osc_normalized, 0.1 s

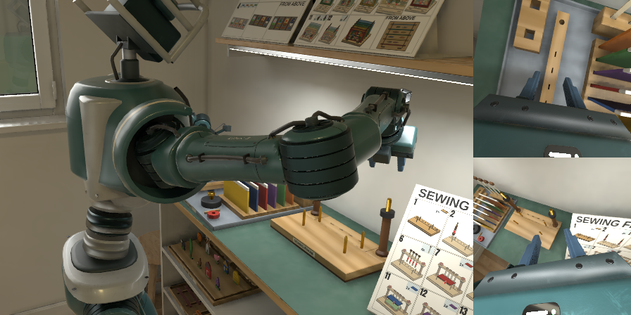R 520 -237 326, 54 46 -71, 65 -76 1, 47. L 448 510 73, 47 4 -88, 9 -100 0, 46. Base. Camera -128 -950 615, 37 88 -30, 92 -38 2

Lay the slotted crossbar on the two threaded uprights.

[0.000, 0.000, 0.000, 0.000, 0.000, 0.000, 0.15, 0.003, -0.002, -0.017, 0.000, 0.000, 0.000, 0.16, 0.000, 0.000, 0.000]
